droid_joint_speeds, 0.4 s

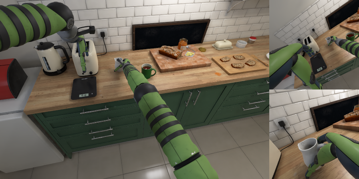R joints -18 84 -42 39 11 1 70, 1020 -92 43, 59 49 -64, 72 -68 14, 76, tips 13 -8 145, 24 84 144, 6 84 145. L joints -28 20 -2 89 -41 50 41, 651 91 354, 0 0 -100, -100 0 0, 118, tips 15 27 141, 23 -110 144, 6 -110 144. Torso joints 516. Camera 55 -17 723, 70 -15 -70, -21 -98 0

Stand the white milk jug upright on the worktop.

[0.01, 0.03, -0.02, -0.03, 0.01, 0.00, 0.01, 0.48, 0.000, 0.000, 0.000, 0.000, 0.000, 0.000, 0.000, 0.000, 0.000, 0.00, 0.00, 0.00, 0.00, 0.00, 0.00, 0.00, 0.00, 0.000, 0.000, 0.000, 0.000, 0.000, 0.000, 0.000, 0.000, 0.000, 0.000]
